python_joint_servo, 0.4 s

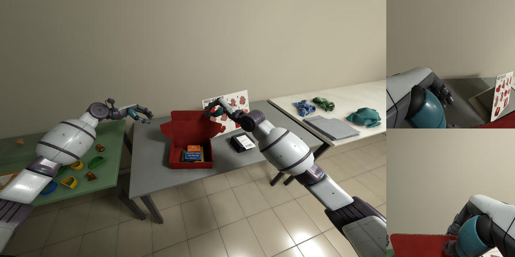R joints 46 41 -33 107 54 -30 44, 758 -78 1096, 27 77 -58, 90 1 43, 0, tips 23 50 153, 28 69 155, 6 65 153. L joints 48 48 -26 88 90 -53 30, 778 270 1039, -4 -82 -57, -100 -1 9, 42, tips 21 -27 153, 30 -90 155, 6 -89 154. Torso joints 534. Base. Head 0 42. Camera 154 0 1518, 74 0 -67, 0 -100 0
right.servo_j([0.799, 0.708, -0.582, 1.876, 0.935, -0.531, 0.763])
right.gripper.move(0.000)
right.move_thumb(0.023, 0.050, 0.153)
right.move_index(0.028, 0.069, 0.155)
right.move_middle(0.006, 0.065, 0.153)
left.servo_j([0.838, 0.832, -0.454, 1.538, 1.571, -0.924, 0.525])
left.gripper.move(0.042)
left.move_thumb(0.021, -0.027, 0.153)
left.move_index(0.030, -0.090, 0.155)
left.move_middle(0.006, -0.089, 0.154)
torso.move(0.534)
base.move(0.000, 0.000, 0.000)
head.move(-0.002, 0.735)

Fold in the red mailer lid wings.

right.servo_j([0.709, 0.728, -0.606, 1.880, 0.876, -0.223, 0.604])
right.move_thumb(0.024, 0.071, 0.145)
right.move_index(0.029, 0.048, 0.147)
right.move_middle(0.006, 0.062, 0.152)
left.servo_j([0.842, 0.831, -0.454, 1.535, 1.571, -0.926, 0.524])
left.move_index(0.030, -0.089, 0.155)
